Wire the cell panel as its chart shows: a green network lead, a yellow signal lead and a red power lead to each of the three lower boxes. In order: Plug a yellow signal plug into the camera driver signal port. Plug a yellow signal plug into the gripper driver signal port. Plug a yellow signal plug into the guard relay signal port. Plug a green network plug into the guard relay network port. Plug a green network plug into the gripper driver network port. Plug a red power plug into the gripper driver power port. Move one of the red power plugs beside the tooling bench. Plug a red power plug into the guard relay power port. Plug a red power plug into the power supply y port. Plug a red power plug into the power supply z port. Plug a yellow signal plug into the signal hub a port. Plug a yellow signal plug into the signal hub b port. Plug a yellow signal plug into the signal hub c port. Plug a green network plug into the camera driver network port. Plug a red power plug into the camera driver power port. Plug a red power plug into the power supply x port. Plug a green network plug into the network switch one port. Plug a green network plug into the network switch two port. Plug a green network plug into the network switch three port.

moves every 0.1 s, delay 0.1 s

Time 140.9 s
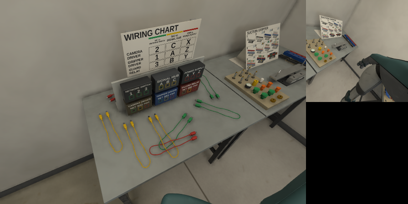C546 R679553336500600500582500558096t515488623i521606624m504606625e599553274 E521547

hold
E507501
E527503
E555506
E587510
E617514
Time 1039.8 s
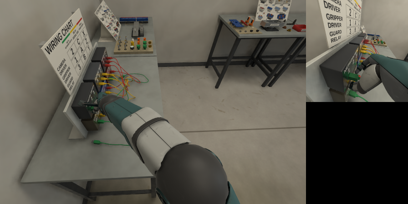C548 R434634356440580501502500600018t516525624i515571625m507544569e517558262 E553549

R510487501m500500502
R517480501501501499500m500500502
R522480496501502499500
R525488484500503501500
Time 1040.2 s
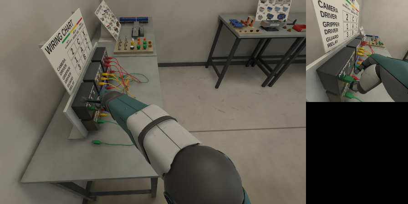C548 R439628356441581503504499600017t515525624i516569625m507544573e520555260 E553549

R522501472499503504500m500500501
R516513463499503506500
R508523461499502506500
R501531465499500505500
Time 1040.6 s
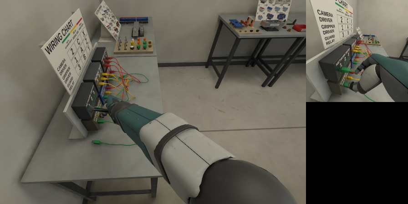C548 R447630345436577505508500600016t515525624i516569625m507544574e526547253 E553549

R496536472500499504500
R491541479500498503500
R489541484500498503500
R489538488500498502500
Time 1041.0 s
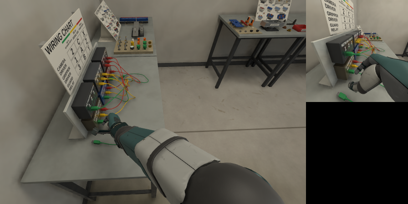C548 R445645334432573504506501600016t515525624i516569625m507544574e523548252 E553549

R490532492
R492523495500499501500
R494515498
R497507499
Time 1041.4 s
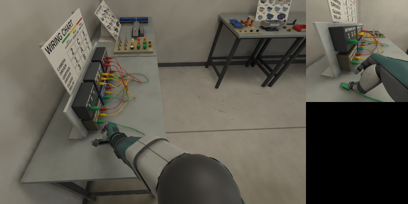C548 R442657331430572503504501600016t515525624i516569625m507544574e517554257 E553549

hold
R500499500501500500500
hold
hold
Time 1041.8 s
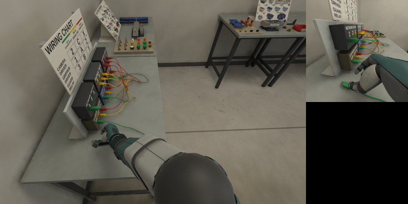C548 R441658331430571503504500600016t515525624i516569625m507544574e516555258 E553549

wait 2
B493500495
B480500486
B465501474
R499500498 B452501465
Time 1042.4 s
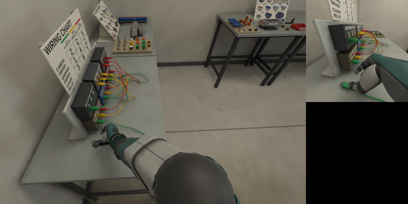C548 R441658331430571503504500600016t515525624i516569625m507544574e515555257 E553549

R501500500 B445502460
B443502458
B448502461
B457501469
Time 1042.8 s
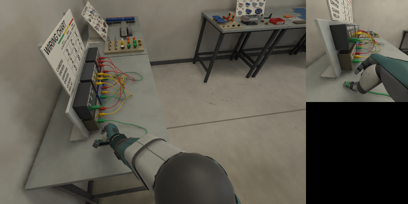C548 R441658331430571503504500600016t515525624i516569625m507544574e516555258 E553549

B471501480
B486500491
R501500500
R500500500
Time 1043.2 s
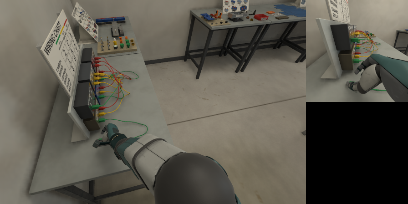C548 R442658331430572503504500600016t515525624i516569625m507544574e517555258 E553549

hold
hold
hold
hold
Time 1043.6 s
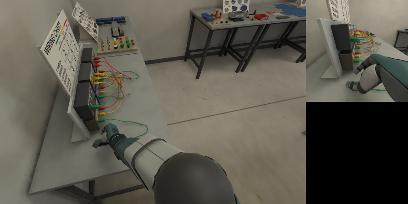C548 R441658331430571503504500600016t515525624i516569625m507544574e516555258 E553549

R499503501500500500500
R498507502
R497512503500500499500
R497515504500499499500
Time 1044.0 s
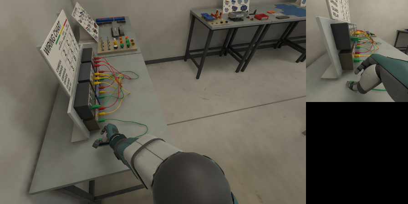C548 R441659331430571503504500600016t515525624i516569625m507544574e515556258 E553549

R497516504
R497516504500499499500
R497513504
R498510503
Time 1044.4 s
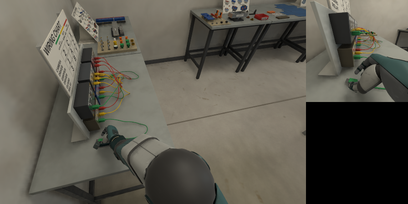C548 R439666333431573502503500600016t515525624i516569625m507544574e512561262 E553549

R499506502500500500500
hold
hold
hold
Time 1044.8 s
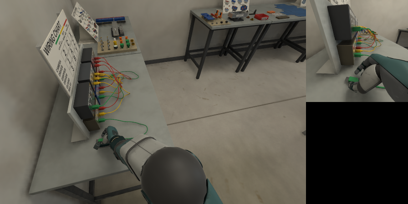C548 R438669334432573502503500600016t515525624i516569625m507544574e511563263 E553549

R500500500500499499500
R499501500500498496500
R499503500500497495500
R500504500
R501503500
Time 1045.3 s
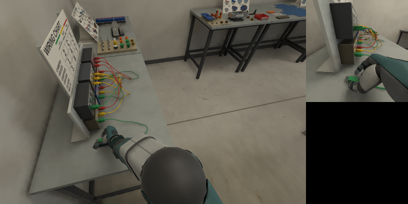C548 R438669334435576500500500600016t515525624i516569625m507544574e511563263 E553549

R501502500
hold
R500501500
R500501500
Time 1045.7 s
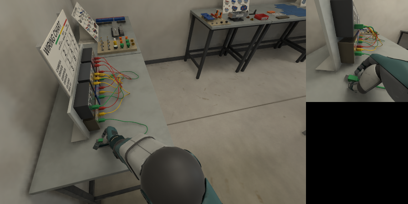C548 R438670334435576500500500600016t515525624i516569625m507544574e511564264 E553549

R500502499
R500502499
R500502499
hold
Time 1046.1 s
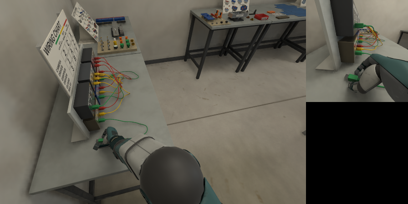C548 R438671334435576500500500600016t515525624i516569625m507544574e511564264 E553549

R500501500
R499502500
hold
R500501500
